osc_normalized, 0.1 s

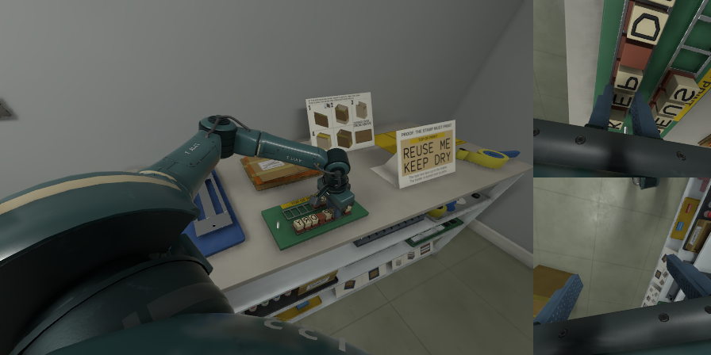R 306 -329 1148, 0 0 -100, 0 100 0, 110. L 538 180 911, 23 -9 -97, 39 92 0, 24. Base. Head 44 38. Camera 91 60 1366, 57 55 -61, 70 -72 0

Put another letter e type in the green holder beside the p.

[0.000, 0.000, 0.000, 0.000, 0.000, 0.000, -1.00, 0.000, 0.000, 0.000, 0.000, 0.000, 0.000, 0.28, 0.000, 0.000, 0.000, 0.000, 0.000]
